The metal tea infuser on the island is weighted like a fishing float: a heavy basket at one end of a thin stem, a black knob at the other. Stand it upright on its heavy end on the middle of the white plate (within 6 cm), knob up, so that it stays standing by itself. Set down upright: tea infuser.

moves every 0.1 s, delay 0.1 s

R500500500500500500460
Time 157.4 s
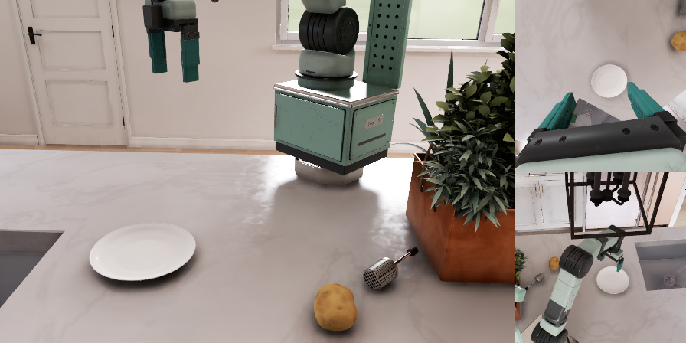C523 R461544457500600500568500426094e513453512

R501501500500500500460
R504502499499500500460
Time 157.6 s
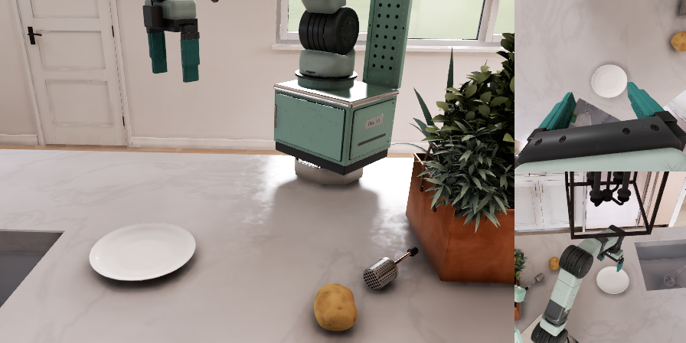C523 R462544457500600500568500426087e513453512

R509504498499500499460
R514508497499500498460
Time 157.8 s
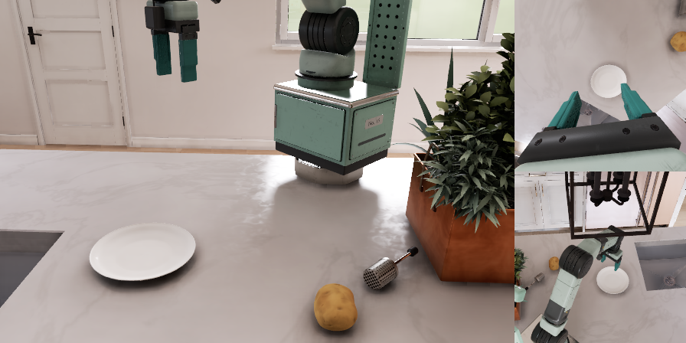C523 R463545457501600499568499426058e513453512

R519512496498500498462
R523515495497500498500
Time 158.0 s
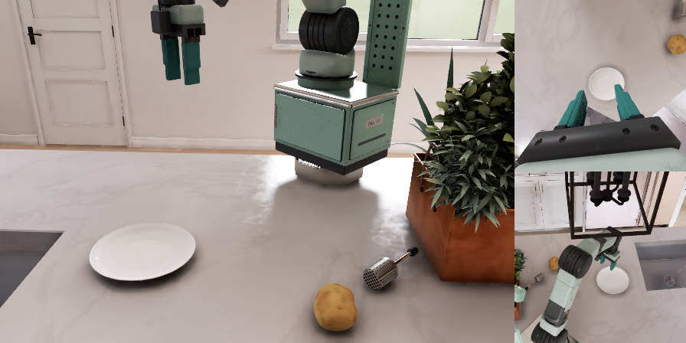C523 R467548456502600498568497426037e514452512

R528518493496501497500
R534520492496501497500
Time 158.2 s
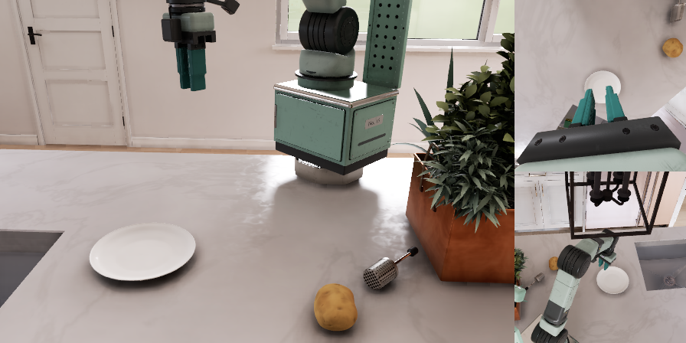C523 R473551455504600495567494426020e515452512

R539521492495500497500
R542522493494500496500
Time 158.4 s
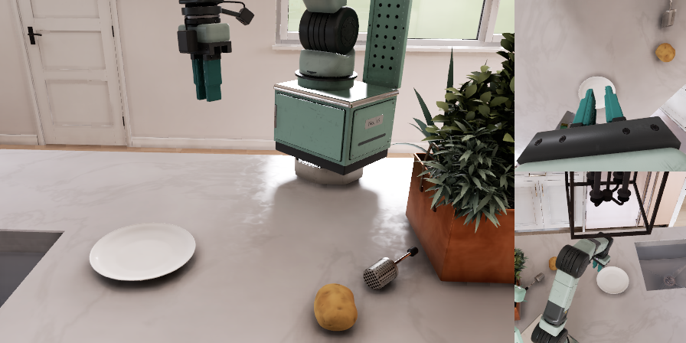C523 R482556453506599492567490426020e517451512

R544523492494500495500
R546524491494500495500
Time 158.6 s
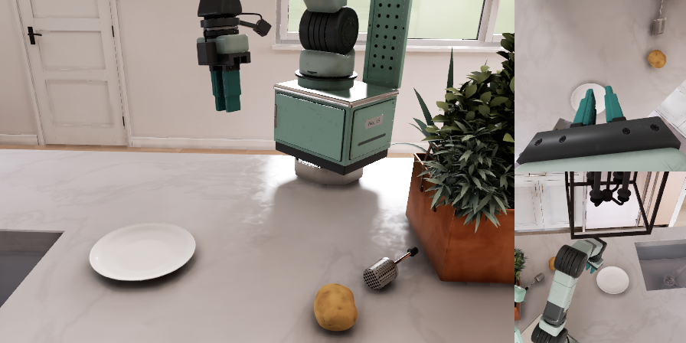C523 R491561451510599487566484427020e518451512

R545526490494501495500
R546529489493501494500
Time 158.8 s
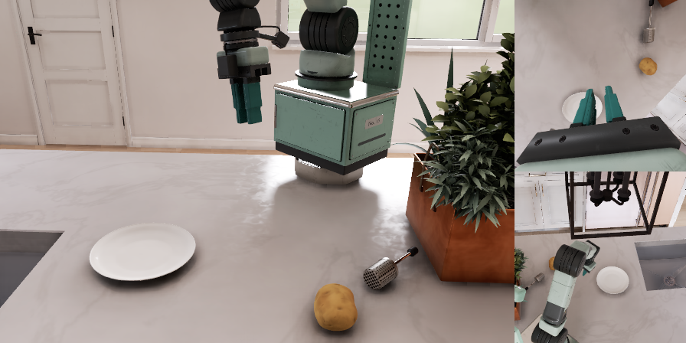C523 R501567449513598483565478427020e519451510

R545530489493500494500
R544530490493500495500
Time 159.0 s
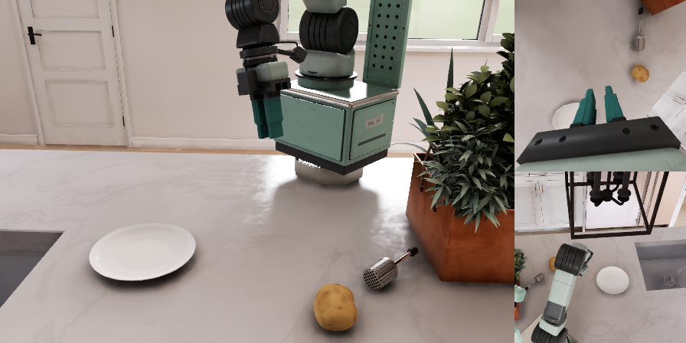C523 R511574447518596478564472428020e517453508

R542529489493501495500
R541527489492501494500
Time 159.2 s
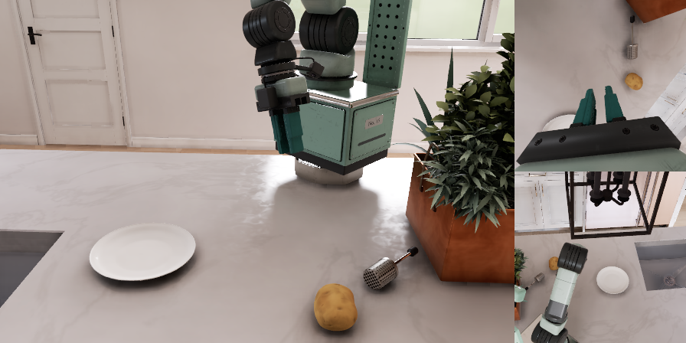C523 R521580445521594473562466429020e513456504

R539525489492500494500
R536524488493500494500
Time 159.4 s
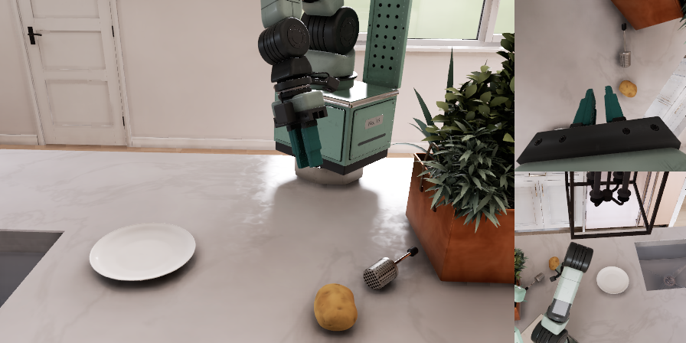C523 R529586443525591468560459431020e506462501

R533524488493500494500
R531523489493501495500
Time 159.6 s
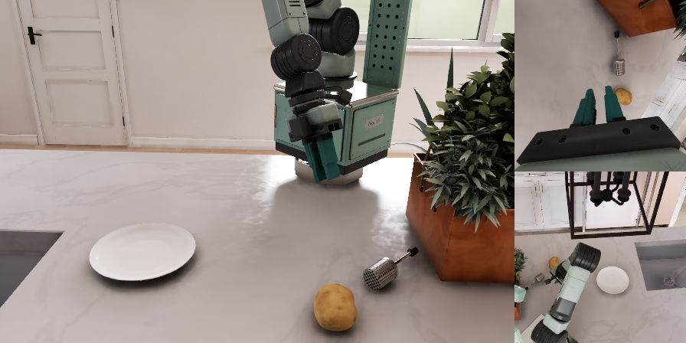C523 R537591440529589464559454433020e498469498

R528521490493501495500
R524519490494501495500
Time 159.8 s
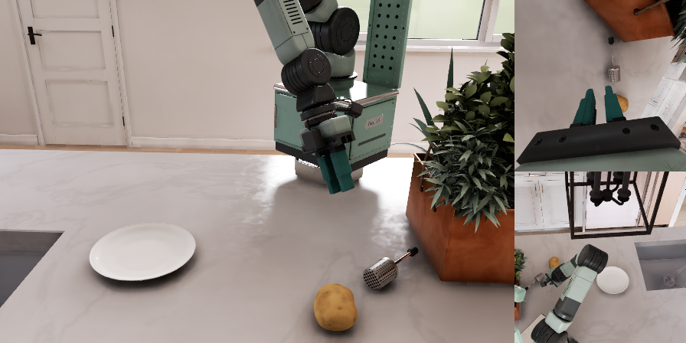C523 R543596438531586459556449435020e491479494

R520517490494500495500
R516514490494500496500
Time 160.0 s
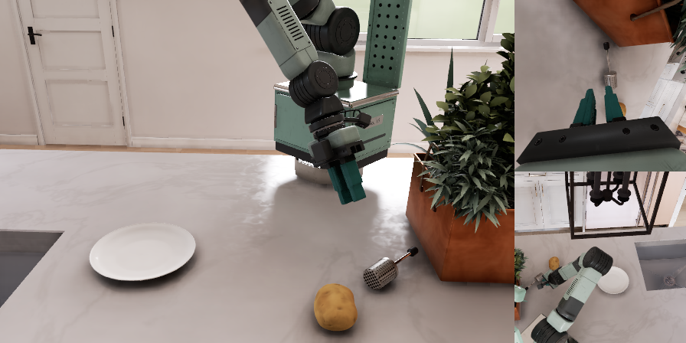C523 R548600436534583456554444437020e485488491

R514513491495500497500
R513513492496500497500
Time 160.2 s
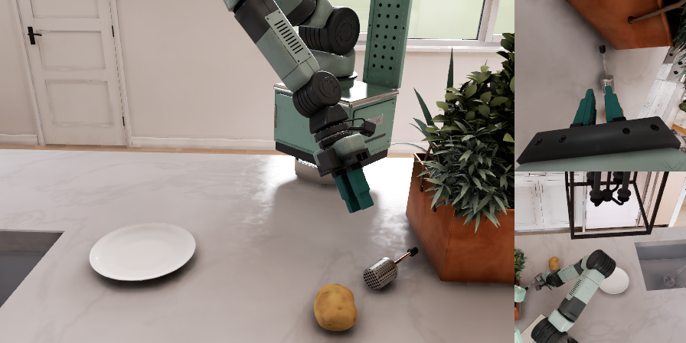C523 R551603434536580452553440439020e482495490

R511511493497500497500
R507508495498501498500
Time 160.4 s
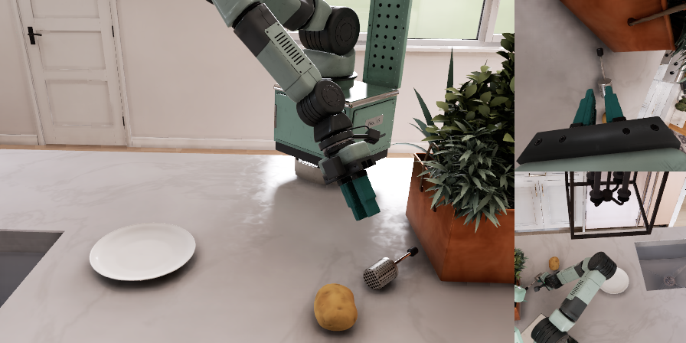C523 R553605432538578451551438441020e480501488

R506506496498501499500
R505505498499500499500
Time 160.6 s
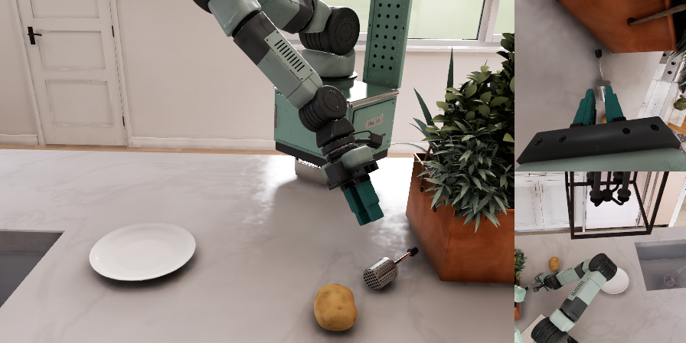C523 R555607432538577449550437441020e480504487

R504504499
R502504500
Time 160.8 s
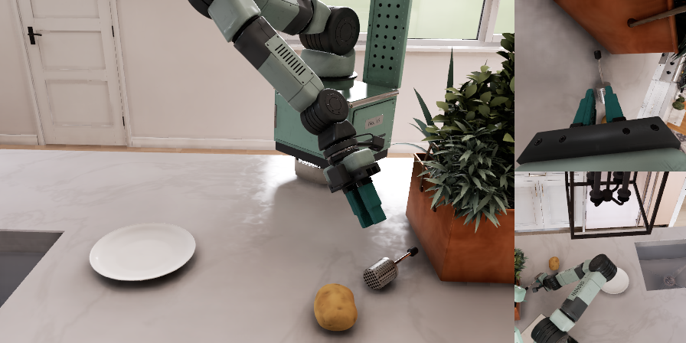C523 R556607431539577449550436442020e480506487

R501502500
R500501500499500500500
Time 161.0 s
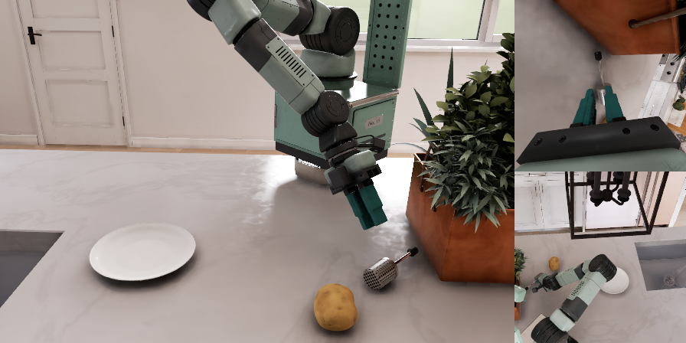C523 R556608431539577449550436442020e480507486

hold
R500500500500500500500
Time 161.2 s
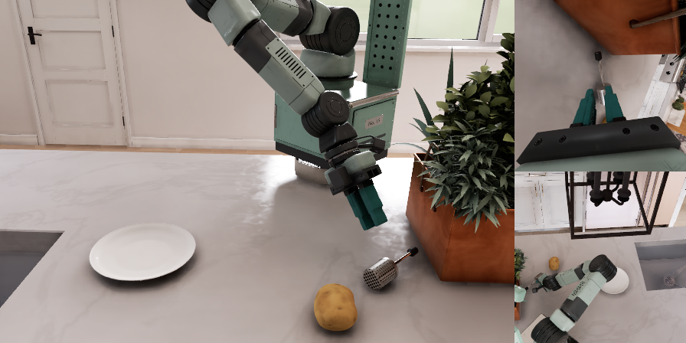C523 R556608431539576449550436442020e479507487

hold
R500500500500500500497
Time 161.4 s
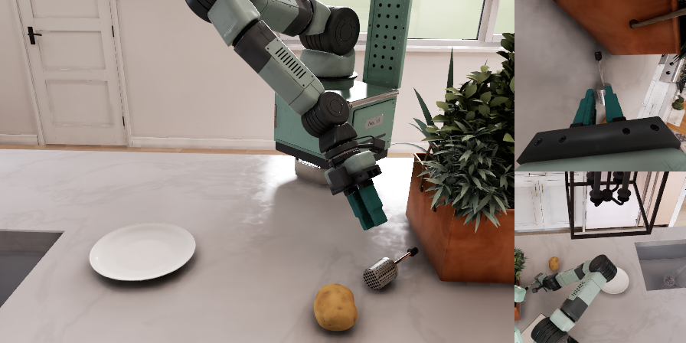C523 R556608431539577449550436442020e479507486

R501501499
R503503498
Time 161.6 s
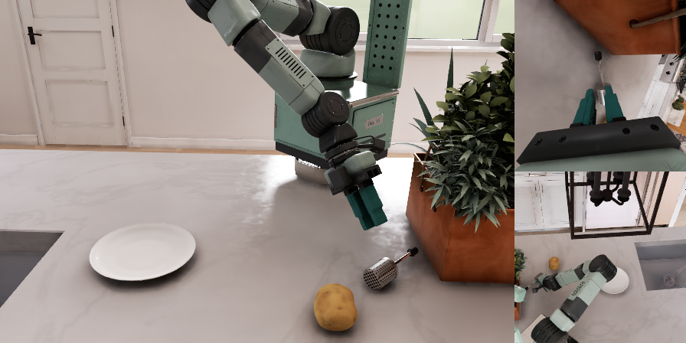C523 R556608431539577449550436442020e479507486

R504505496
R505507495
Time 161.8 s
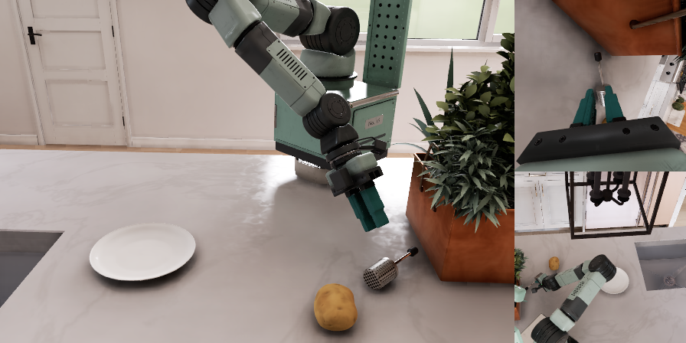C523 R557609430539577449550436442020e480509485

R507509493501501499500
R508510491
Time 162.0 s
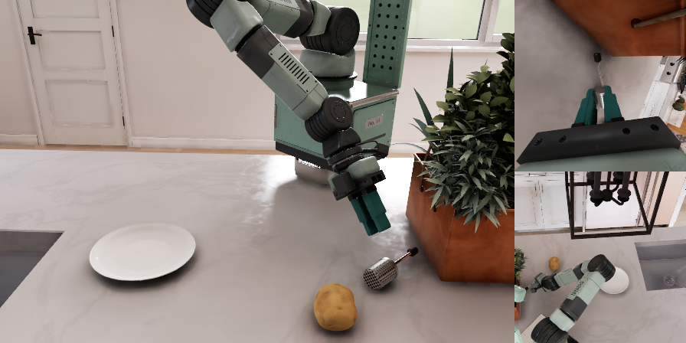C523 R558611429539577449550436442017e480510484

R508512491
R508514491
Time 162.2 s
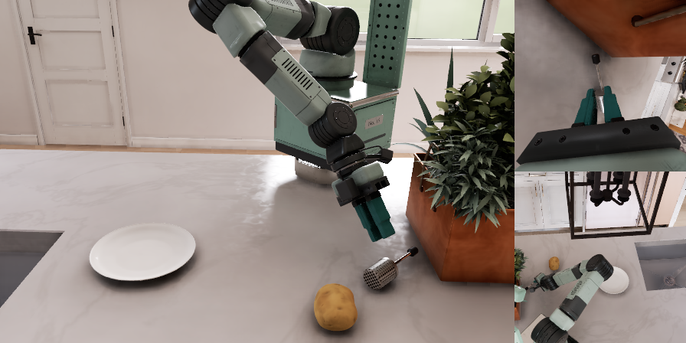C523 R560614427539577449549436441017e482513481

R508514491
R508513492
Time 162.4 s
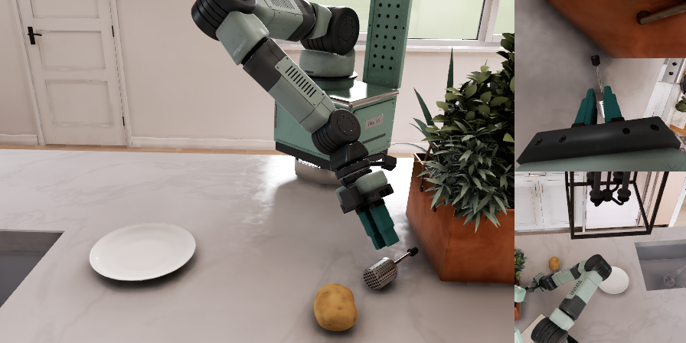C523 R562617425539577449549436441017e484517479

R506511492
R506510492
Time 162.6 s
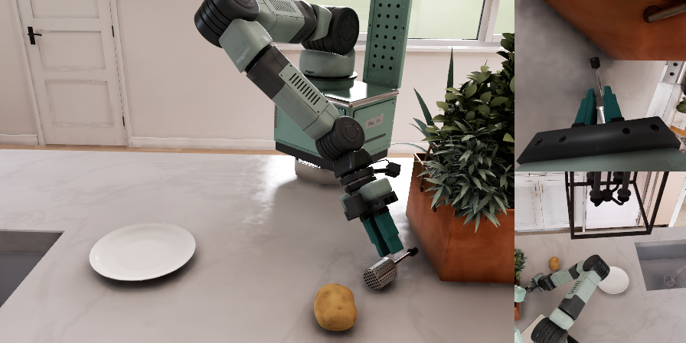C523 R563619423539577449549436441017e485519477

R506510494
R504508495
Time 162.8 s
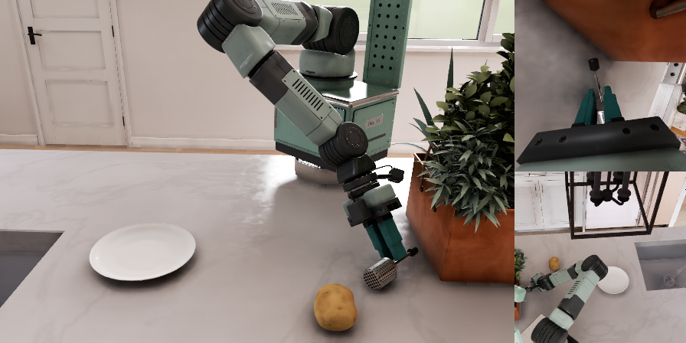C523 R565621422539577449549436441017e486520476

R503505496
R501502496
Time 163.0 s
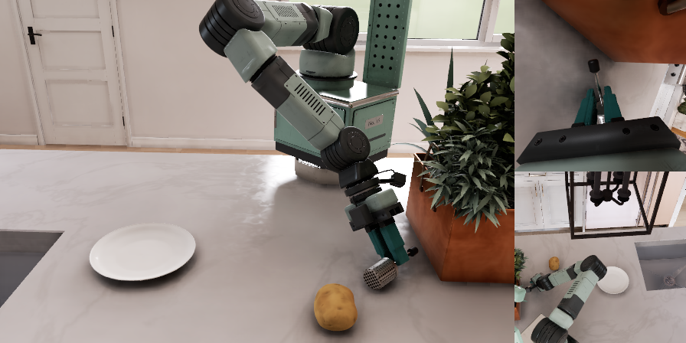C523 R565623421539577449549436441017e488522475

R500501498
hold
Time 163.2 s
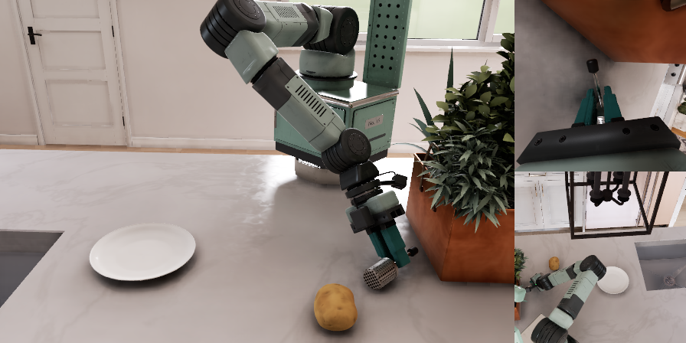C523 R566623420539577449549436441017e488523474

hold
R500500500500500500483
hold
R500501499
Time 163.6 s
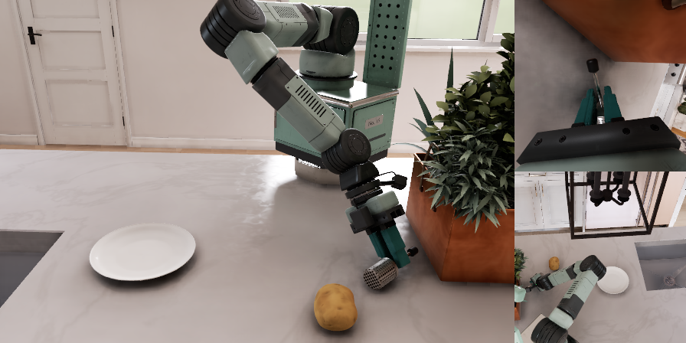C523 R565623420539577449549436441017e488523474

hold
hold
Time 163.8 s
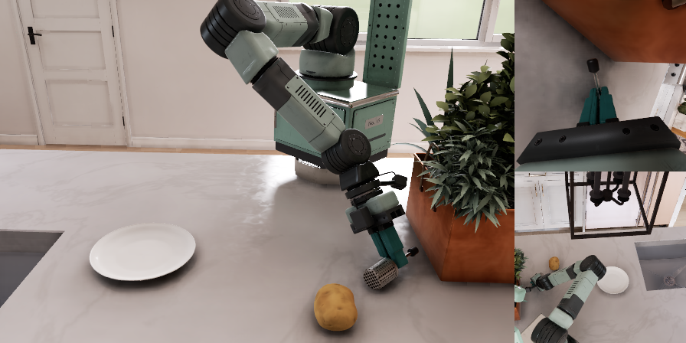C523 R566623420539577449549436441005e488523474

hold
hold
R500501500
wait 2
R500500501
R500499501
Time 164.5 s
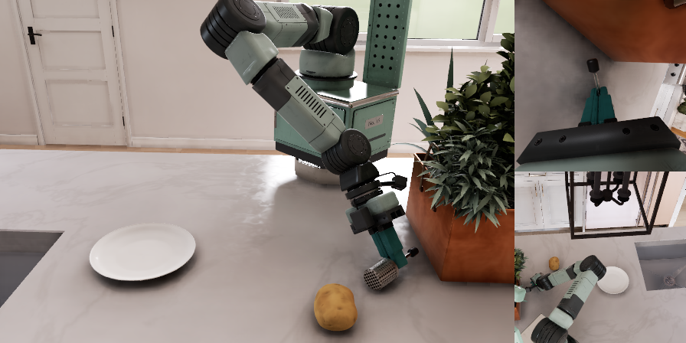C523 R566623420539577449549436441004e488523474

R499498502
R498496502
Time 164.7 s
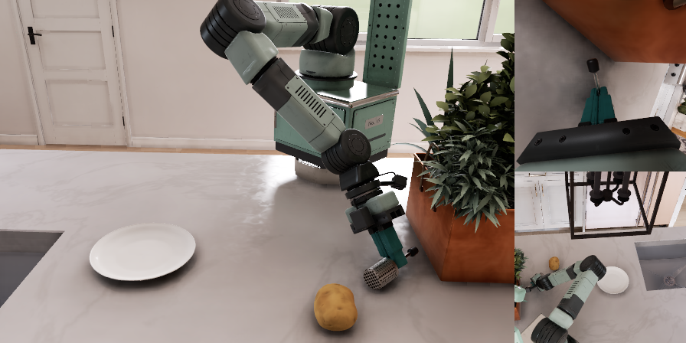C523 R565623420539577449549436441004e488522475

R496494503
R495493504
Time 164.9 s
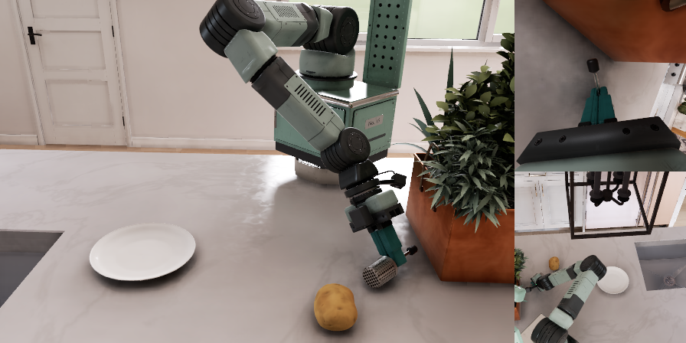C523 R565622421539577449549436441004e487521475

R495492505501501499500
R494490506502501499500
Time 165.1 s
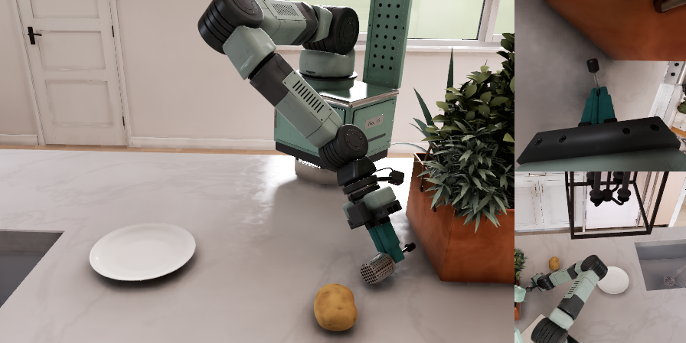C523 R564621422539577449549436441004e486519476

R492489506503501499500
R489488506503502498500
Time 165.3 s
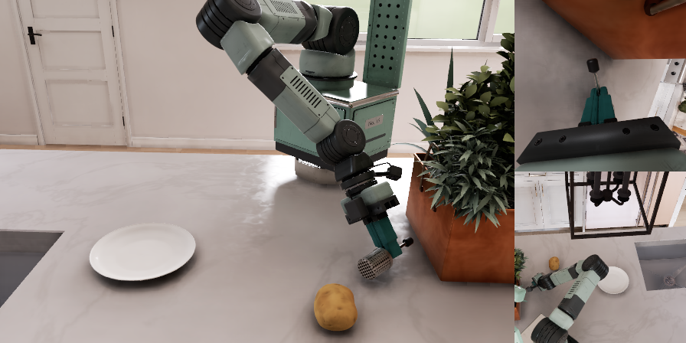C523 R562618423539577450548436439004e485516478

R488488507504503497500
R486487507505504497500
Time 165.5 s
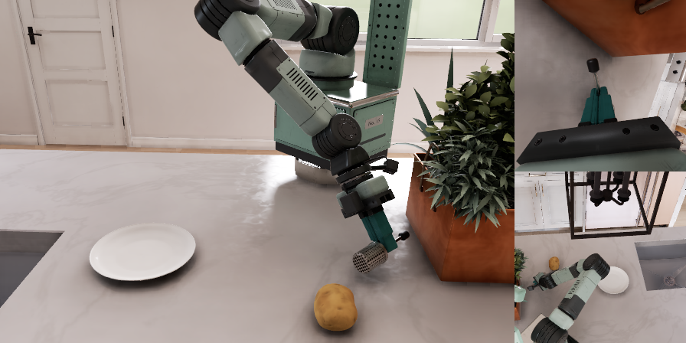C523 R560616425540578451545437437004e484512480

R484486506506504496500
R483486505506505495500
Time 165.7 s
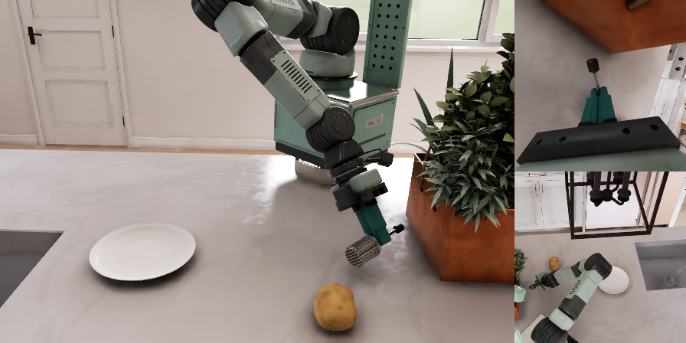C523 R557613426540579453542439433004e483507483

R480485506507506495500
R478485507507506495500
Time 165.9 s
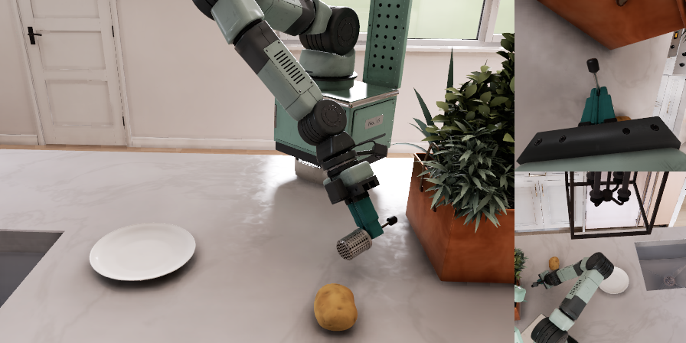C523 R554610427541579455538440430004e482505484

R475485507507507494500
R474486508508507493500
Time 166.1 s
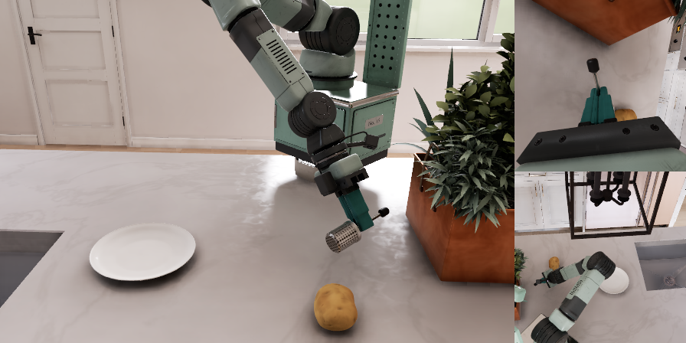C523 R548606429543580458531443424004e481497490

R471486506508508492500
R471486504507509491500
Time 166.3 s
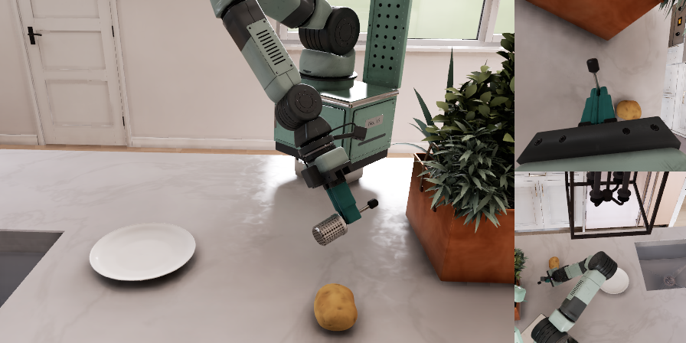C523 R542603430545580460523447419004e481492493

R469487503507510491500
R467488503508510490500
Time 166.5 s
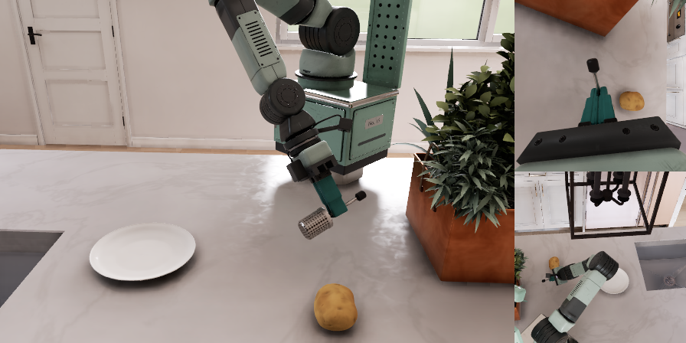C523 R535600431547579461513450414004e481488497

R465489502507511489500
R462489501506512489500
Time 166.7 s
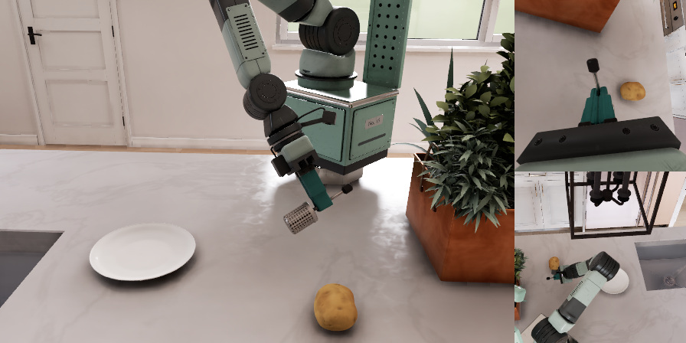C523 R528597432550578462503455411004e481485499

R463491501506512489500
R461492500505512488500
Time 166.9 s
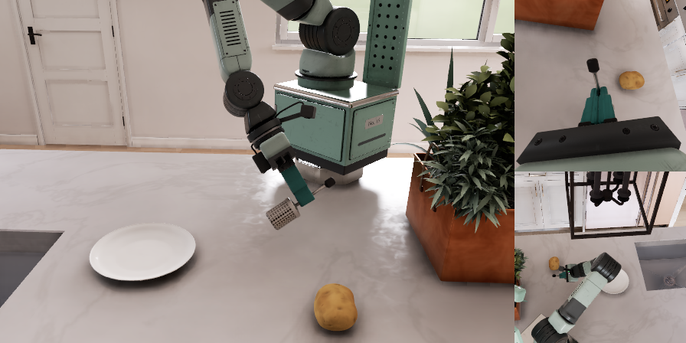C523 R519595432553575461491459409004e479485502

R461492500504513487500
R461493500504514487500
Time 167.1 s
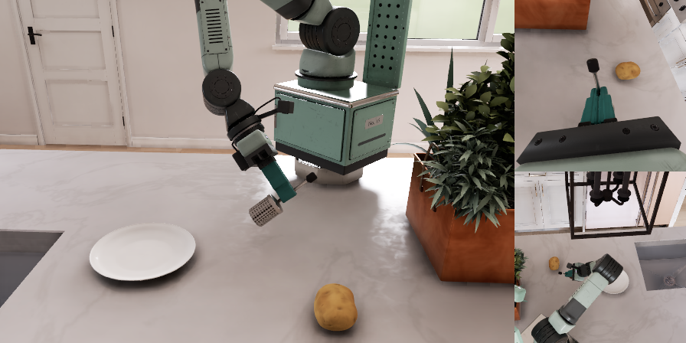C523 R511593432556571458479464409004e477486505

R461494499503513487500
R461495497501513488500
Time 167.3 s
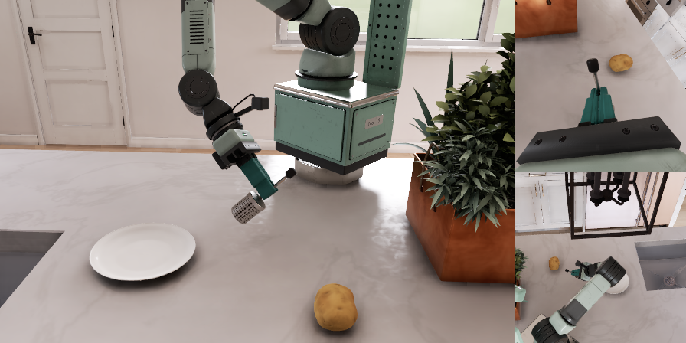C523 R502592432559567455466470411004e474488507

R459497497500514488500
R460498497500515487500
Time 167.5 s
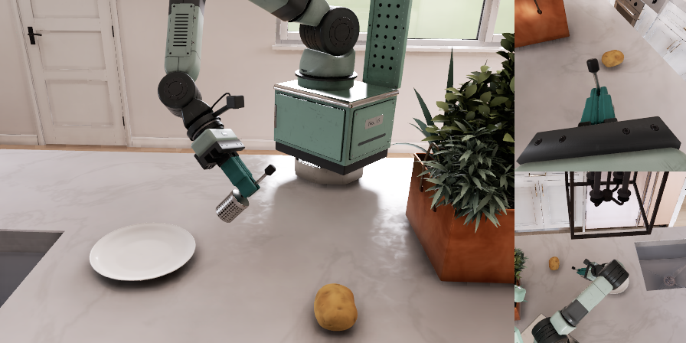C523 R494591431560562449455474415004e471491510

R462500498499514487500
R464501498498514488500
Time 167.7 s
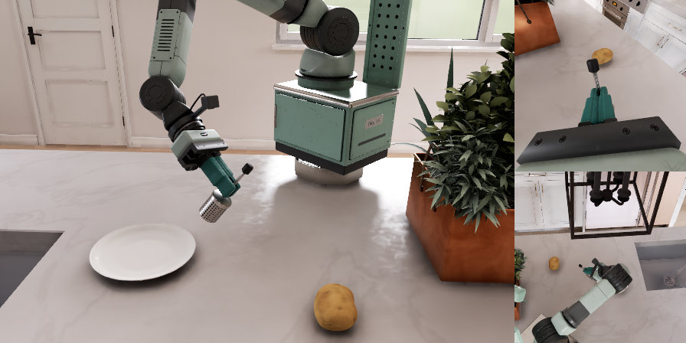C523 R485590430560556443443479420004e467496513

R466503499497514489500
R467504499496514490500
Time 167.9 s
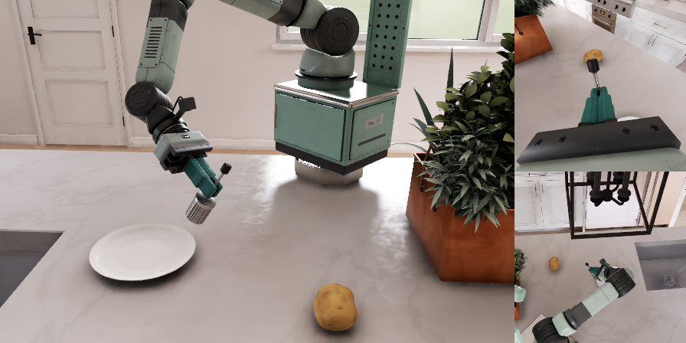C523 R477591430558550436434483427004e464500516

R469505499495514490500
R472505499495513490500
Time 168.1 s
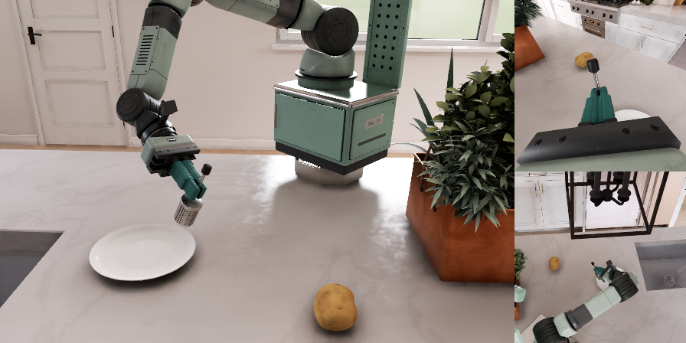C523 R470592429555544429425487435004e461505520

R475505500494512491500
R476506500494512492500
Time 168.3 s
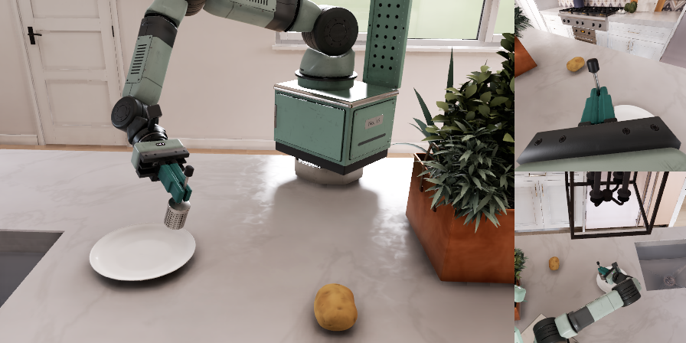C523 R464593429551537422419490442004e458511523

R477507500494512493500
R479506500494511494500
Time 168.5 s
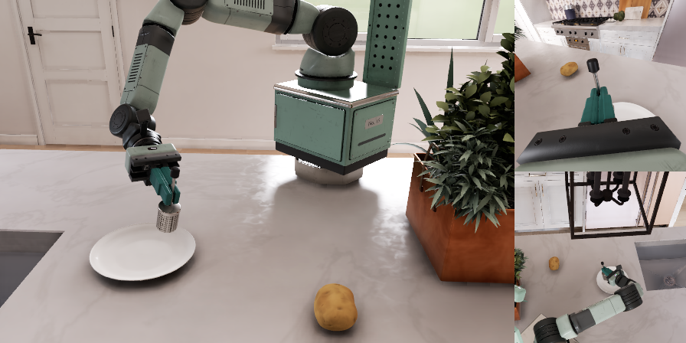C523 R461594429547532418415492448004e457513525

R482506501494510494500
R484506502494509495500
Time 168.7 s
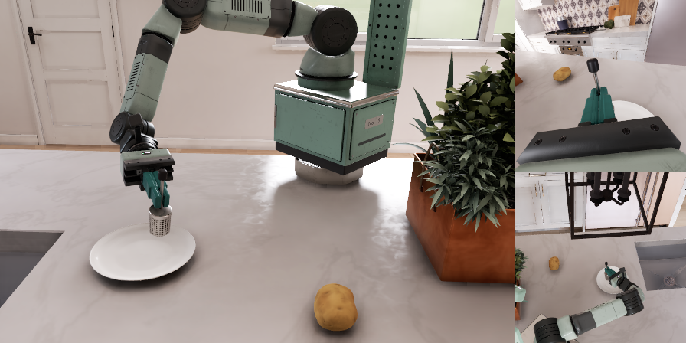C523 R455596429540525412410495458004e455521529

R486507502494508496500
R488507502494507496500
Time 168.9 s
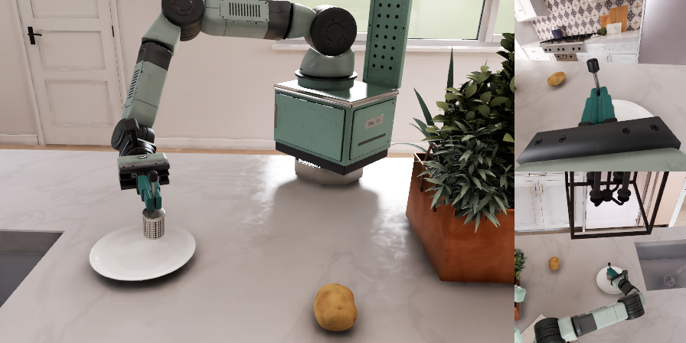C523 R452597430535519408407497464004e454525532

R490506501495507496500
R491506501495506497500
